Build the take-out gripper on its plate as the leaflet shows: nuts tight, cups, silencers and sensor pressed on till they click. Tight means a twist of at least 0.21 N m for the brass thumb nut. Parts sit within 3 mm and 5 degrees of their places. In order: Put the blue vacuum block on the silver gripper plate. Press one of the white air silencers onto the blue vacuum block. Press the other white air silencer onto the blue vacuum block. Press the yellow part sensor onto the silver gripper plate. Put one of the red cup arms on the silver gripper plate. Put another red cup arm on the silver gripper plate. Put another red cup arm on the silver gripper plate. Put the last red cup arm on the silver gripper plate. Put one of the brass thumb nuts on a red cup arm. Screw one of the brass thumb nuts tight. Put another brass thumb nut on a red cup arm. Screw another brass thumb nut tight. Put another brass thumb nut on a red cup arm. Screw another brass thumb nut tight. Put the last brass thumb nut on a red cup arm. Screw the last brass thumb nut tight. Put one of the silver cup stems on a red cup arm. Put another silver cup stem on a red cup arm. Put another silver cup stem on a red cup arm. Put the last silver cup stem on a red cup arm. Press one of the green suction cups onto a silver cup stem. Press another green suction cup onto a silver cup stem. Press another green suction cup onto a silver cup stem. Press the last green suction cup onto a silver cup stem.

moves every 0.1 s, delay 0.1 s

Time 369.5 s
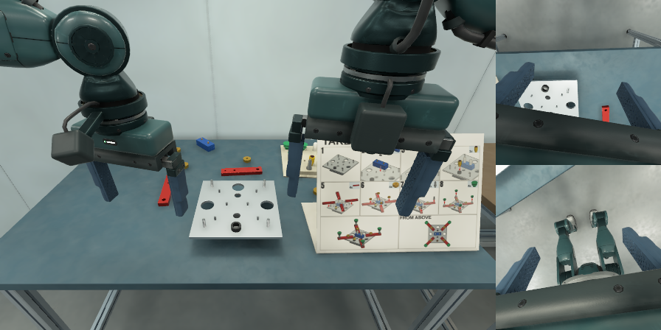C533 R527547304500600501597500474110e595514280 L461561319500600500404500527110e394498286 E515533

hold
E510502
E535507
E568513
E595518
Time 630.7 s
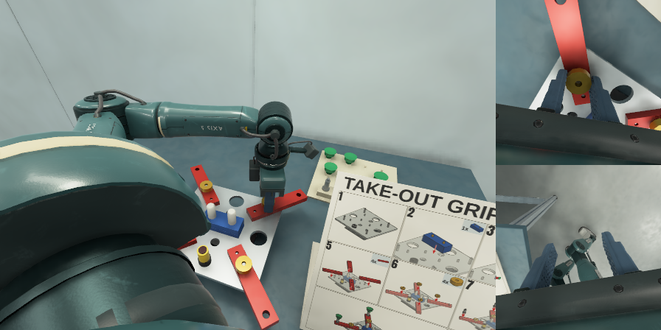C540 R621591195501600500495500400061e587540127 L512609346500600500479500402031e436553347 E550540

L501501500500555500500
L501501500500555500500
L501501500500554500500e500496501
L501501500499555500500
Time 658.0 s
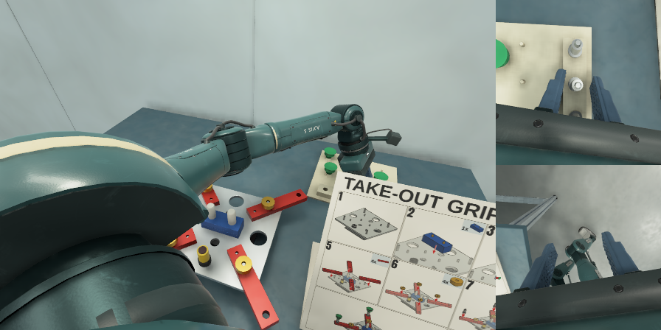C540 R621591195501600500495500400061e587540127 L580618361541586471442500419034e490569344 E550540

L500508499
hold
hold
L500499501501500500467
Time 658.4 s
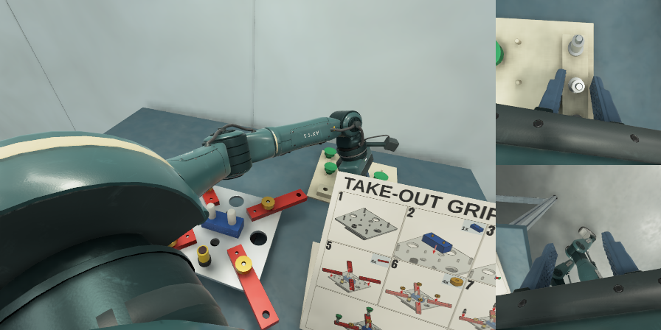C540 R621591195501600500495500400061e587540127 L580620361541586471442500419034e490570344 E550540

hold
hold
hold
hold
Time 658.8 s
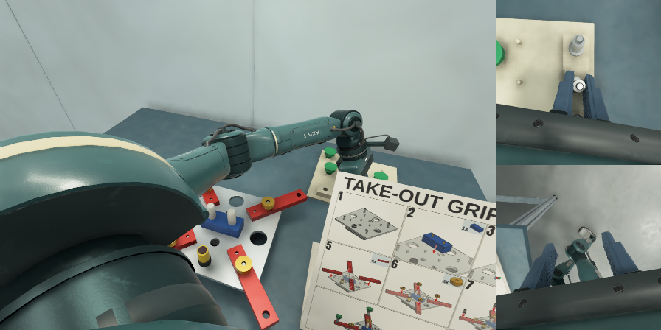C540 R621591195501600500495500400061e587540127 L580620361541587471442501419013e490570344 E550540

hold
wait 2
L499496499
L499492499
L500487500
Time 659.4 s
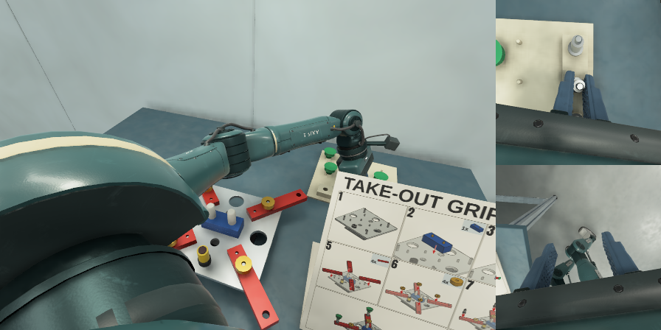C540 R621591195501600500495500400061e587540127 L579618361541587472442501419013e489569345 E550540

L500483500
L498478501
L495472501499501500500
L483466502499504500500
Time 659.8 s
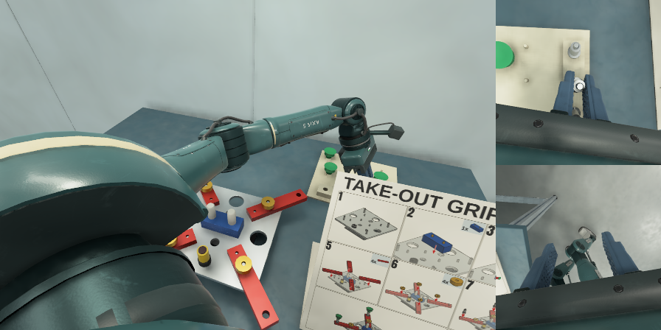C540 R621591195501600500495500400061e587540127 L579610361541587471441501419013e488567346 E550540

L470464503500507500500
L455471502500510500500
L443481501499512500500
L437491500499514500500
